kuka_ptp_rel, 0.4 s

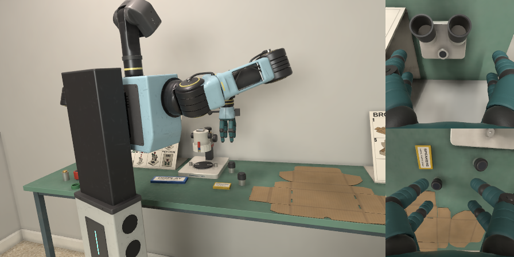R joints 111 37 -111 110 102 -76 45, 433 -112 979, 1 0 -100, 92 39 1, 56, tips 19 -36 131, 19 36 132, -19 36 131, -19 -34 131. L joints 67 94 -84 59 101 -76 -106, 305 708 898, 0 -1 -100, -34 94 0, 112, tips 18 66 131, 19 -66 131, -19 -66 131, -19 67 131. Torso joints 702. Base. Camera -534 -733 1262, 75 63 -20, 63 -77 -7

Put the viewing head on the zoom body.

R: PTP_REL {A1 -3.92, A2 8.22, A3 -8.35, A4 4.20, A5 -9.21, A6 7.50, A7 -4.58}
R: GRIP(39.6)
R: SET_thumb({thumb_x 0.0, thumb_y 6.8, thumb_z -1.1})
R: SET_index({index_x 0.0, index_y -10.7, index_z -2.3})
R: SET_middle({middle_x 0.0, middle_y -10.7, middle_z -2.3})
R: SET_ring({ring_x 0.0, ring_y 11.1, ring_z -2.3})
L: PTP_REL {A1 0.08, A2 -0.04, A3 0.10, A4 -0.13, A5 -0.07, A6 -0.18, A7 -0.07}
SET_torso({t1 -1.1})
